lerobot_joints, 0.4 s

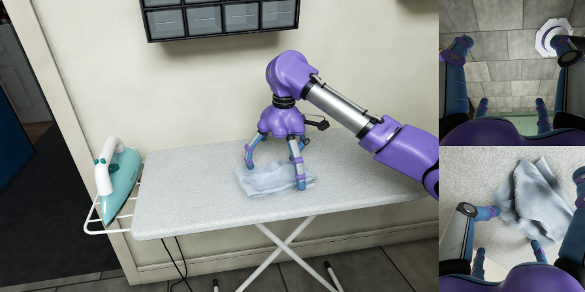R joints 35 13 79 69 -146 2, 661 -374 905, 4 -2 -100, 59 81 1, 114, tips 0 -47 179, 138 0 162, 0 87 179, -121 0 173. L joints -13 129 122 -81 70 -80, 444 406 1080, 0 0 -100, 0 -100 0, 195, tips 0 110 179, 110 0 179, 0 -110 179, -110 0 179. Camera 360 209 1357, 58 -63 -52, -76 -65 -7
{"right_j1.pos": 35.1, "right_j2.pos": 13.2, "right_j3.pos": 78.7, "right_j4.pos": 69.5, "right_j5.pos": -146.2, "right_j6.pos": 1.8, "right_grip.pos": 59, "right_thumb_x.pos": 0.0, "right_thumb_y.pos": -47.0, "right_thumb_z.pos": 179.2, "right_index_x.pos": 138.2, "right_index_y.pos": 0.2, "right_index_z.pos": 161.5, "right_middle_x.pos": 0.1, "right_middle_y.pos": 87.0, "right_middle_z.pos": 179.1, "right_ring_x.pos": -121.4, "right_ring_y.pos": 0.0, "right_ring_z.pos": 173.0, "left_j1.pos": -12.8, "left_j2.pos": 128.9, "left_j3.pos": 122.1, "left_j4.pos": -81.2, "left_j5.pos": 69.5, "left_j6.pos": -80.3, "left_grip.pos": 100, "left_thumb_x.pos": 0.0, "left_thumb_y.pos": 109.8, "left_thumb_z.pos": 178.8, "left_index_x.pos": 109.9, "left_index_y.pos": 0.0, "left_index_z.pos": 178.8, "left_middle_x.pos": 0.0, "left_middle_y.pos": -109.9, "left_middle_z.pos": 178.8, "left_ring_x.pos": -109.9, "left_ring_y.pos": -0.1, "left_ring_z.pos": 178.8}

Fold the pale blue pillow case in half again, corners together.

{"right_j1.pos": 34.8, "right_j2.pos": 13.2, "right_j3.pos": 78.1, "right_j4.pos": 67.6, "right_j5.pos": -143.9, "right_j6.pos": -0.1, "right_grip.pos": 59, "right_thumb_x.pos": 0.0, "right_thumb_y.pos": -47.4, "right_thumb_z.pos": 179.6, "right_index_x.pos": 138.3, "right_index_y.pos": 0.3, "right_index_z.pos": 161.2, "right_middle_x.pos": 0.1, "right_middle_y.pos": 87.5, "right_middle_z.pos": 179.2, "right_ring_x.pos": -121.0, "right_ring_y.pos": 0.0, "right_ring_z.pos": 173.0, "left_j1.pos": -12.8, "left_j2.pos": 129.0, "left_j3.pos": 122.1, "left_j4.pos": -81.1, "left_j5.pos": 69.4, "left_j6.pos": -80.4, "left_grip.pos": 100, "left_thumb_x.pos": 0.0, "left_thumb_y.pos": 109.8, "left_thumb_z.pos": 178.8, "left_index_x.pos": 109.9, "left_index_y.pos": 0.0, "left_index_z.pos": 178.8, "left_middle_x.pos": 0.0, "left_middle_y.pos": -109.9, "left_middle_z.pos": 178.8, "left_ring_x.pos": -109.9, "left_ring_y.pos": -0.1, "left_ring_z.pos": 178.8}
